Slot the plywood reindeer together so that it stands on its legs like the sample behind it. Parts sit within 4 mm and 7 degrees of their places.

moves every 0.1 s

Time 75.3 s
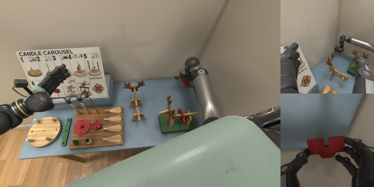C556 R581671393524591532466477591078t500451644i523546646m500547647r477526645e573626287 L435588321573507568568505427126t500576645i523426647m500426647r477426647e395622209

R478465497519487496500
R472459496520487502500
R468455495520487505500
R465453494518487506500
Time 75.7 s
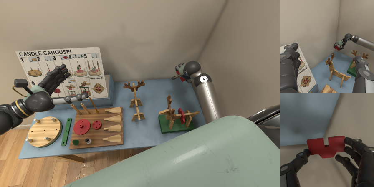C556 R568653393513578561450452572078t500451644i523546646m500547647r477526645e578629273 L435588321573507568568505427126t500576645i523426647m500426647r477426647e395622209

R463454492516486504500
R461457491515485502500e494504483
R460459489514484500500e499502487
R458459488513484499500
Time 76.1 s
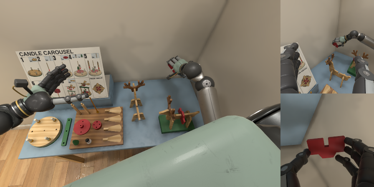C556 R550634389496563578438437547078t500451644i523546646m500547647r477526645e575631265 L435588321573507568568505427126t500576645i523426647m500426647r477426647e395622209

R457461487512485498500
R457463486511485498500
R455468482511486498500
R454472478510488498500e506499490
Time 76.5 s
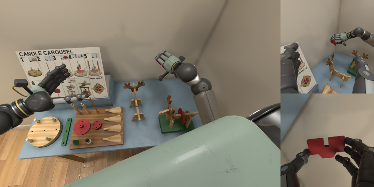C556 R530619382481550585428434522078t500451644i523546646m500547647r477526645e577631263 L435588321573507568568505427126t500576645i523426647m500426647r477426647e395622209

R457478475509491498500e490504482
R458483473508493498500e472508476
R459486473507495498500e471507481
R460487473507495498500e472506487
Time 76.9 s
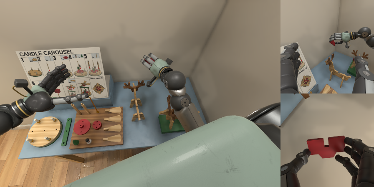C556 R511611371473541587424435507078t500451644i523546646m500547647r477526645e569633255 L435589321573507568568505427126t500576645i523426647m500426647r477426647e395622210

R461489472508495497500
R460490470508495497500
R460493467509495495500
R465504465510497492500
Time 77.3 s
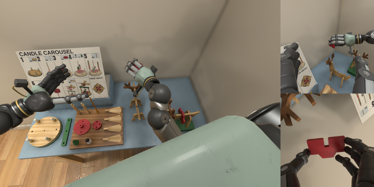C556 R493608358469531590420440493078t500451644i523546646m500547647r477526645e554634246 L435588321573507568568505427126t500576645i523426647m500426647r477426647e395622210

R474517463510499489500
R482531461511500486500
R489539461511500485500
R493543462511501485500
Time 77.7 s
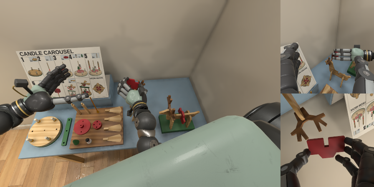C556 R486622341474523594410460485078t500451644i523546646m500547647r477526645e556630228 L435588321573507568568505427126t500576645i523426647m500426647r477426647e395622210

R495542466512501485500
R498539475511501486500
R503535484509501489500
R508530494508501492500
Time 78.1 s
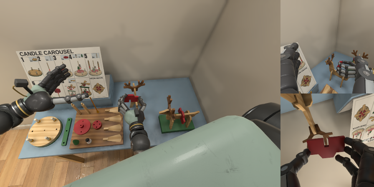C556 R485638332479513597404481482078t500451644i523546646m500547647r477526645e563626222 L435588322573507568568505427126t500576645i523426647m500426647r477426647e395622210

R512528500508500493500
R514527503507500493500
R514526503507500493500
R512523503506500494500
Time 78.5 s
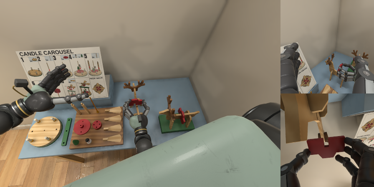C556 R490650333480504598402493480078t500451644i523546646m500547647r477526645e567627225 L435588321573507568568505427126t500576645i523426647m500426647r477426647e395622210

R510520502505501495500
R508514502504501496500
R505508501
R503503500
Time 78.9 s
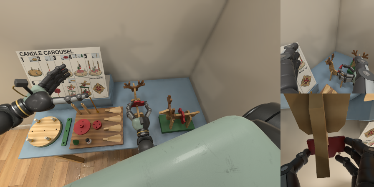C556 R493655334481500598402498481078t500451644i523546646m500547647r477526645e567628227 L435588321573507568568505427126t500576645i523426647m500426647r477426647e395622210

R502501499500500500500
hold
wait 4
R502500500
hold
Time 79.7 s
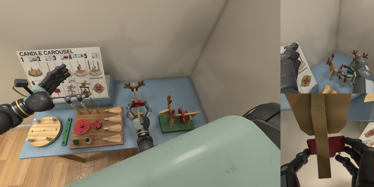C556 R493656334481500598402499481078t500451644i523546646m500547647r477526645e567628227 L435588321573507568568505427126t500576645i523426647m500426647r477426647e395622210

hold
R501499500
R501500500
R501502501
R500503502500499500500
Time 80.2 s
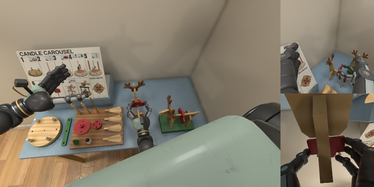C556 R493656334481500598402499481078t500451644i523546646m500547647r477526645e567628227 L435588321573507568568505427126t500576645i523426647m500426647r477426647e395622210

R500504502
R501504501
R501503501500500501500
R501503500
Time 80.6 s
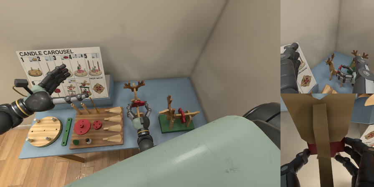C556 R493658335480500598402498480078t500451644i523546646m500547647r477526645e567628228 L435588321573507568568505427126t500576645i523426647m500426647r477426647e395622210

R501503499
R501503499
R501503500
R501504500
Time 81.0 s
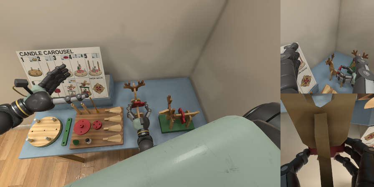C556 R493660335480500598402498480078t500451644i523546646m500547647r477526645e566628228 L435588321573507568568505427126t500576645i523426647m500426647r477426647e395622210

R501505499
R501505499
R501505500
R501504500
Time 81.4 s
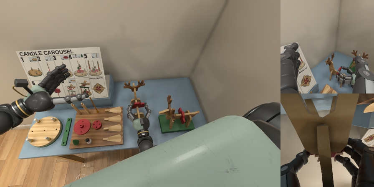C556 R493662335480500598402498480078t500451644i523546646m500547647r477526645e566629228 L435588321573507568568505427126t500576645i523426647m500426647r477426647e395622210

R501503499
R501502499
R501501500
R500501500
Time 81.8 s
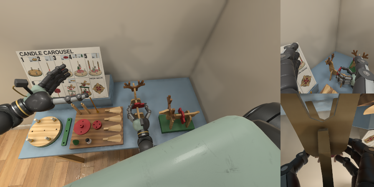C556 R493663335480500598402498480078t500451644i523546646m500547647r477526645e565629229 L435588321573507568568505427126t500576645i523426647m500426647r477426647e395622210

R500502499
R501503499
R502503500
R501504500
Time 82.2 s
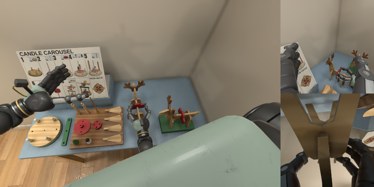C556 R493665335480500598402498480078t500451644i523546646m500547647r477526645e565629229 L435588321573507568568505427126t500576645i523426647m500426647r477426647e395622210

R501505499
R501506499
R501505500
R501503500
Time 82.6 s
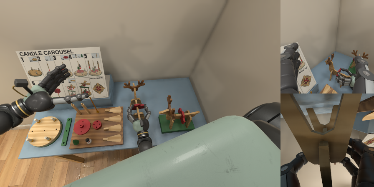C556 R493667335480500598402498480078t500451644i523546646m500547647r477526645e563629229 L435588321573507568568505427126t500576645i523426647m500426647r477426647e395622210

R502503499
R502502499
R501501500
hold
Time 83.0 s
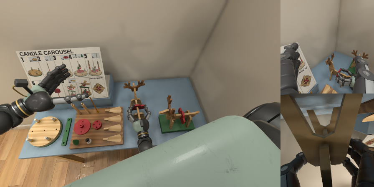C556 R493668335480500598402498480078t500451644i523546646m500547647r477526645e563629229 L435588321573507568568505427126t500576645i523426647m500426647r477426647e395622210

hold
R501500499t500525497i500481499m500481498
Rt500511500i500492500m500491500
Rt500499500i500499500m500500501
Ri500501500m500501500r500501500
hold
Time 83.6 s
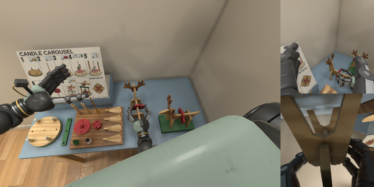C556 R493668335480500598402498480081t500449644i523548646m500548647r477526645e563629229 L435588321573507568568505427126t500576645i523426647m500426647r477426647e395622210

R501500500t500499500i500501500m500501500r500502500
Rt500499500i500501500m500502500r500503500
Rt500495500i500505500m500505500r500507500
Rt500491500i500508500m500508500r500514501
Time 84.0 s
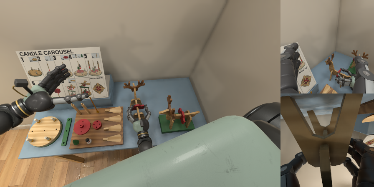C556 R493668335480500598402498480085t500448644i523550646m500551647r477529646e563629229 L435588321573507568568505427126t500576645i523426647m500426647r477426647e395622210

Ri500508500m500508500r500518501
Rt500496501i500504500m500504500r500518501
Rt500500501i500501500r500516500
Rt500502500i500499500m500498500
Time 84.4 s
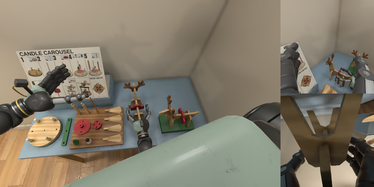C556 R493668335480500598402498480098t500441645i523556647m500557647r477549647e563630229 L435588321573507568568505427126t500576645i523426647m500426647r477426647e395622210

Rt500502500
hold
R502499497i500499500
R502497493m500499500
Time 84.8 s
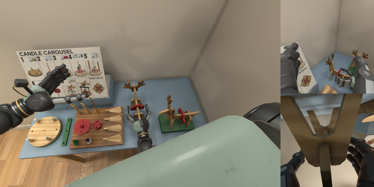C556 R493668335480500598402498480095t500443645i523556646m500556647r477555647e563629229 L435588321573507568568505427126t500576645i523426647m500426647r477426647e395622210

R503494487
R503490482499499499500
R498483478497497497500
R492475478495495496500
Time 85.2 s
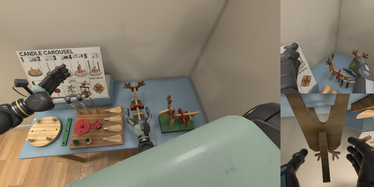C556 R494665329479502598402499479094t500443645i523555646m500555647r477555647e568627225 L435588321573507568568505427126t500576645i523426647m500426647r477426647e395622210

R484467480492492493500
R476460484490489490500
R470457485488486489500
R468458486487485488500
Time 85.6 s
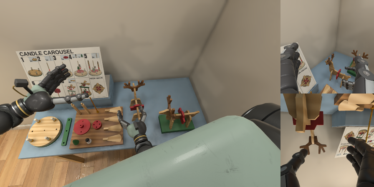C556 R483648320465521591408508463094t500443645i523555646m500555647r477555647e575624222 L435588322573507568568505427126t500576645i523426647m500426647r477426647e395622210

R472465487489485488500
R477472487491486490500
R485482490494489493500
R492489493496491496500
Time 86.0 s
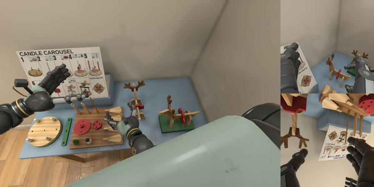C556 R472637315453540579419515444094t500443645i523555646m500555647r477555647e570625222 L435588322573507568568505427126t500576645i523426647m500426647r477426647e395622210

R498495496498495498500
R501499498500498499500
R501500499
hold
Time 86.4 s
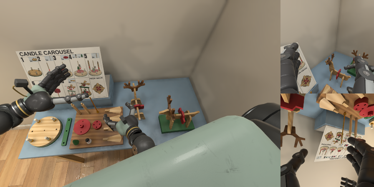C556 R471636314450542576422516440094t500443645i523555646m500555647r477555647e570625222 L435588321573507568568505427126t500576645i523426647m500426647r477426647e395622210

hold
hold
hold
hold
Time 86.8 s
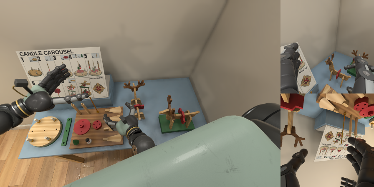C556 R471636314450542576422516440094t500443645i523555646m500555647r477555647e570625222 L435588321573507568568505427126t500576645i523426647m500426647r477426647e395622210

hold
hold
hold
hold
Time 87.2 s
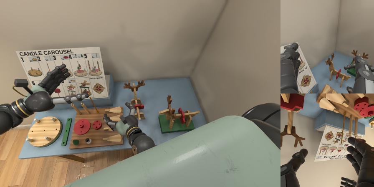C556 R471636314450542576422516440094t500443645i523555646m500555647r477555647e570625222 L435588321573507568568505427126t500576645i523426647m500426647r477426647e395622210

done
